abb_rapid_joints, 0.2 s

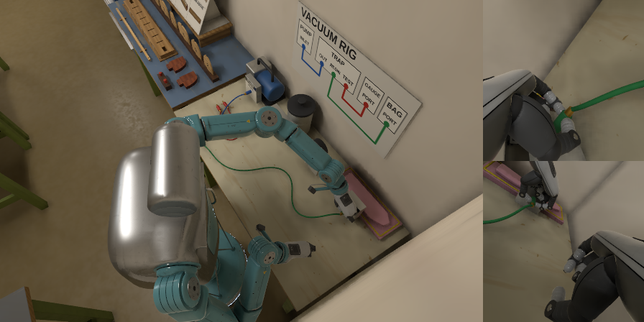R joints 30 20 -38 138 2 -107 42, 431 -128 94, 12 1 -99, 99 2 12, 14, tips 17 26 106, 17 68 108, 6 43 74. L joints 94 12 -109 59 101 -32 -24, 640 20 35, 17 8 -98, -44 90 0, 2, tips 20 -35 106, 18 -59 108, 7 -45 63. Torso joints 275. Base. Camera 278 -357 1179, -1 50 -87, 99 -9 -6
T_ROB_R: MoveAbsJ [29.7,20.4,-37.6,138.4,1.6,-107.3,41.8], vmax, fine, tool0;
T_ROB_R: g_MoveTo 14.3;
T_ROB_R: Set_thumb [16.8,26.4,106.0];
T_ROB_R: Set_index [17.1,67.9,107.6];
T_ROB_R: Set_middle [6.5,43.4,74.0];
T_ROB_L: MoveAbsJ [94.2,12.1,-109.2,59.1,100.6,-32.2,-23.6], vmax, fine, tool0;
T_ROB_L: g_MoveTo 2.4;
T_ROB_L: Set_thumb [20.1,-34.8,105.6];
T_ROB_L: Set_index [18.1,-59.1,108.0];
T_ROB_L: Set_middle [6.5,-45.2,62.6];
Set_torso [274.5];
Set_base [0.0,0.0,0.0];

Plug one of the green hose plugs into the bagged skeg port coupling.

T_ROB_R: MoveAbsJ [29.8,20.3,-37.6,138.1,1.6,-107.3,41.8], vmax, fine, tool0;
T_ROB_R: g_MoveTo 13.9;
T_ROB_R: Set_thumb [16.8,26.0,106.2];
T_ROB_R: Set_index [17.7,68.4,107.6];
T_ROB_R: Set_middle [6.5,43.3,73.4];
T_ROB_L: MoveAbsJ [93.6,11.9,-108.2,57.0,101.6,-32.9,-25.9], vmax, fine, tool0;
T_ROB_L: g_MoveTo 0.2;
T_ROB_L: Set_thumb [20.6,-50.7,96.7];
T_ROB_L: Set_index [22.0,-43.3,98.2];
T_ROB_L: Set_middle [6.5,-45.2,62.5];
Set_base [0.1,0.0,0.0];
